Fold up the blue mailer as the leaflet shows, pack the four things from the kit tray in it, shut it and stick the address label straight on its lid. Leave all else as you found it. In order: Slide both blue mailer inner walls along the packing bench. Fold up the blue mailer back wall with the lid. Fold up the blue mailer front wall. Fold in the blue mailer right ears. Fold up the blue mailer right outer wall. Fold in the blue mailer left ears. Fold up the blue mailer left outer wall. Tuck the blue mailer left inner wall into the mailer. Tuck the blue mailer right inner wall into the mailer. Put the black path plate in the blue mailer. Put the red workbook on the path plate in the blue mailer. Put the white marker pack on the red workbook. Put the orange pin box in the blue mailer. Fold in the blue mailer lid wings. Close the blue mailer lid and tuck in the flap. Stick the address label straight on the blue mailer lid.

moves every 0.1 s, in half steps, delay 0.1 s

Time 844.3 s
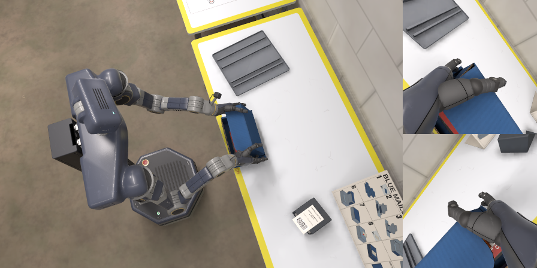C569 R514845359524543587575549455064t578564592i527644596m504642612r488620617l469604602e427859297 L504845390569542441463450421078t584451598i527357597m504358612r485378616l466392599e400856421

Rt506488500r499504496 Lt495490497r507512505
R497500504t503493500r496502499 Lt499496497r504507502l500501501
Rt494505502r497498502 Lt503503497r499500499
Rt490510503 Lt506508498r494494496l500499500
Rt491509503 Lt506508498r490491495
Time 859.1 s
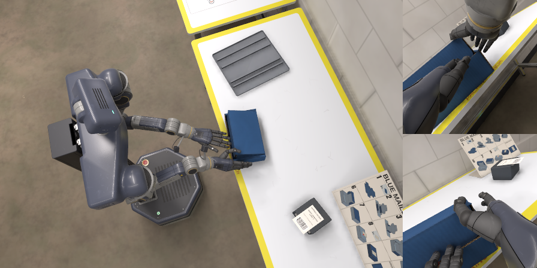C569 R497866357550553568582495443051t568577582i527644596m504642612r486621616l469604602e377855310 L471878369546588487414547520027t556396574i527357597m505351607r483356598l460380588e351857399

R496522496495502494500 Lm499496494
R496522496495500494500 L498500501m499495493l500498497
L498500501m499495493
Lm499495492r499499499
Lm498495491
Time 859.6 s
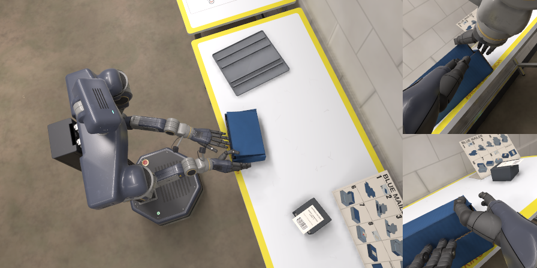C569 R496870357552553566582490444050t568577582i527644596m504642612r486621616l469604602e374854311 L470879370545588487414547520028t556396574i527357597m505350606r483355597l461380588e350856399

R500502500 Lm498494490
Lm498495490
L497496504m499494490
L482478518496504504500m499497496r500501501
L468458529491508509500m500501503
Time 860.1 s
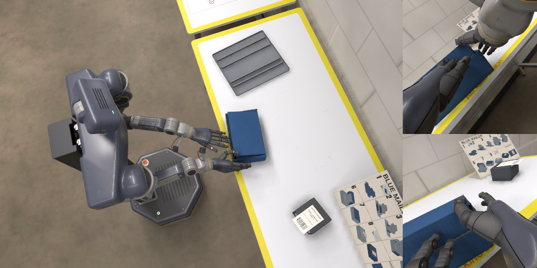C569 R496870357552553566582490444050t568577582i527644596m504642612r486621616l469604602e374854311 L469878371545588487414547520032t556396574i527357597m503342593r482354597l461380588e350856399

L478440533489506505500m501504508
L500434531488504504500m501504508
L526444530501504511500
L541464529515504522500
L546492526522504527500m500500499
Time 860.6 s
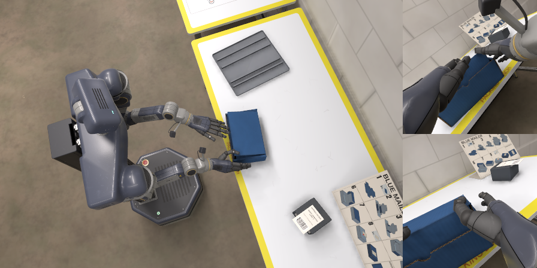C569 R496870357552553566582490444050t568578582i527644596m504642612r486621616l469604602e374854311 L471862380534592483411537524030t556396574i527357597m504346602r482355598l461380588e363860404

R499498498 L539516521524504526500m500499498
R500490487 L519524511514504515500m500500499
R501478475 L502522504504500504500m500501501
R502470472 L493524499
R501472470 L493526499i499502502
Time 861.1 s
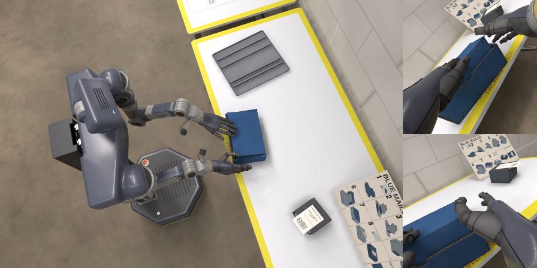C569 R497867352552553566582490444050t567578582i527644596m504642612r486621616l469604602e374854309 L475868383522597493407523530030t556396574i527355595m504346601r482355598l461380588e374862407

R503476470 L496526500
R505478469 L496526500i499502503
R504478467 L493526499
R502478468 L493526499i499502502m501501502
R502478468 L493524499i499500500
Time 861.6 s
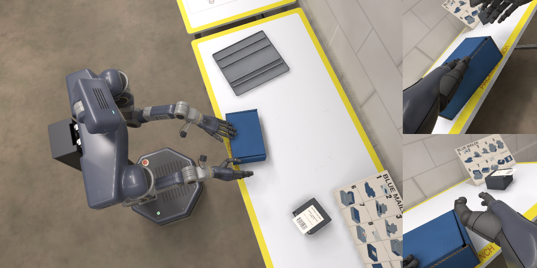C569 R498861344552553566582490444050t567578582i527644596m504642612r486621616l469604602e375854306 L474874383522597493407523529030t556396574i527356597m504345600r482355598l461379588e370861406

R503480470 L493522499i499500500m501503503
R500488482 L495514498i500501501m501501501
L497508499i500501501m501502503
L508504503m501505506r501502502
L521502505502502504500i500503503m501506507
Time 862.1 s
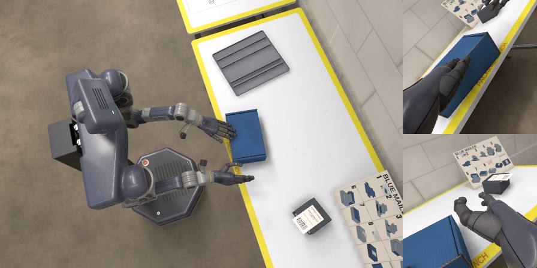C569 R498858339552553567582490444050t567578582i527644596m504642612r486621616l469604602e376854304 L474877383523597493408525529031t556396574i526355596m504343598r482354596l461379588e367861405

L527502509
L529504510i500502502m499504505
L529504510i500501501m498505505r500501501
L527502509m497504505
L516502505m497504505r499501501
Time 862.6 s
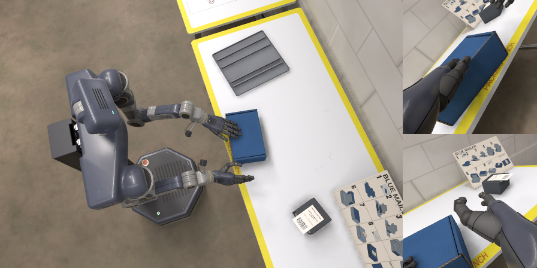C569 R498858339552553566582490444050t567578582i527644596m504642612r486621616l469604602e375854304 L482876385524597493408525531029t556396574i527358598m507346601r483356598l461379588e375862408

Lm496505505r499501501
hold
Lr500501501l500501501
L499506503l500498497
Lm497505505r500500501
L499500503m496505505r499500500
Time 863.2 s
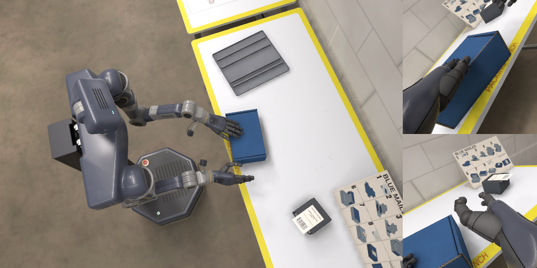C569 R498858339552553566582490444050t567578582i527644596m504642612r486621616l469604602e375854304 L483876385524597493408525531029t556396574i527358598m505346601r483356598l461381589e376862408

L496470502
L494438505i500499500m496505506
L489430523i500499499m500499500r500499499l499498497
L485444546i500499499m502496497
R497498499 L480460563m503496496r501499499
